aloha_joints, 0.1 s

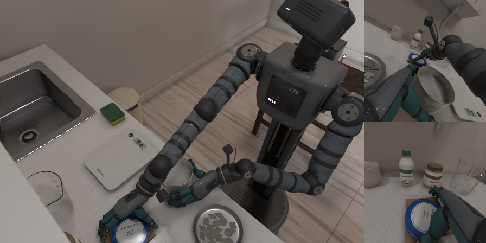R joints 72 -2 -30 24 11 -44 58, 736 -81 22, 32 35 -88, 86 -49 12, 96, tips 15 -28 114, 21 122 114, 4 123 115, -13 123 111, -28 118 92. L joints 27 10 -41 102 9 -44 93, 518 -105 42, 25 -89 -37, -96 -27 0, 96, tips 15 30 112, 21 -123 113, 4 -124 114, -13 -124 111, -29 -119 90. Torso joints 715. Camera 825 220 822, -48 -47 -74, -70 71 0
[0.468, 0.168, -0.724, 1.781, 0.158, -0.761, 1.626, 1.00, 0.015, 0.030, 0.112, 0.021, -0.123, 0.113, 0.004, -0.124, 0.114, -0.013, -0.124, 0.111, -0.029, -0.119, 0.090, 1.257, -0.043, -0.520, 0.421, 0.187, -0.771, 1.014, 1.00, 0.015, -0.028, 0.114, 0.021, 0.122, 0.114, 0.004, 0.123, 0.115, -0.013, 0.123, 0.111, -0.028, 0.118, 0.092, 0.715]

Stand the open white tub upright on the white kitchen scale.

[0.467, 0.179, -0.720, 1.796, 0.168, -0.769, 1.625, 1.00, 0.015, 0.030, 0.112, 0.021, -0.122, 0.113, 0.004, -0.124, 0.115, -0.013, -0.124, 0.111, -0.029, -0.119, 0.090, 1.251, -0.036, -0.520, 0.451, 0.187, -0.792, 1.015, 1.00, 0.015, -0.031, 0.112, 0.021, 0.124, 0.112, 0.004, 0.125, 0.113, -0.013, 0.125, 0.110, -0.029, 0.120, 0.089, 0.715]
